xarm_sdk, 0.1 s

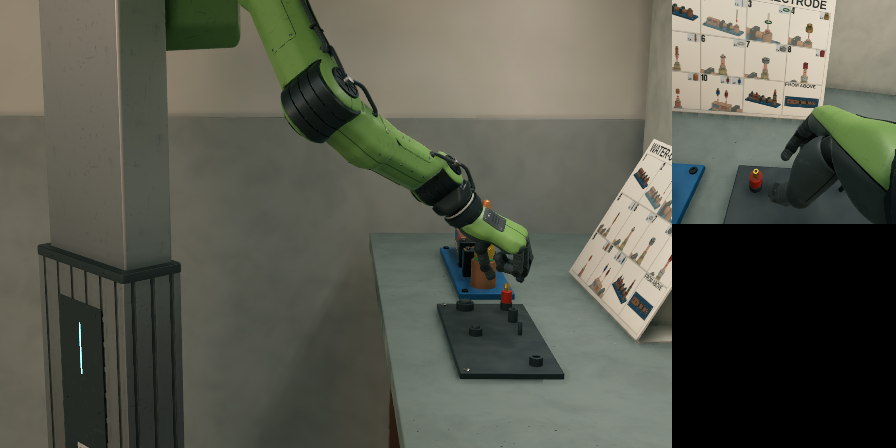R 364 -455 82, 36 21 -91, 50 -87 0, 19, tips 15 23 124, 15 71 125, 6 43 74, -10 40 66. Base. Camera -1082 -1558 560, 68 71 -22, 72 -69 1
arm.set_servo_cartesian([364.0, -454.6, 81.8, 180.0, -24.8, 30.1])
arm.set_gripper_position(168)
arm.move_thumb(15.0, 23.1, 123.9)
arm.move_index(14.7, 70.9, 125.4)
arm.move_middle(5.9, 43.3, 73.9)
arm.move_ring(-9.8, 40.4, 66.0)
base.move(0.0, 0.0, 0.0)

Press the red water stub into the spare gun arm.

arm.set_servo_cartesian([364.2, -454.3, 81.9, 180.0, -24.8, 30.1])
arm.set_gripper_position(167)
arm.move_thumb(14.8, 23.1, 123.9)
arm.move_index(14.5, 70.2, 125.3)
arm.move_middle(5.7, 43.7, 74.2)
arm.move_ring(-9.8, 40.4, 66.1)
base.move(0.1, 0.0, 0.0)
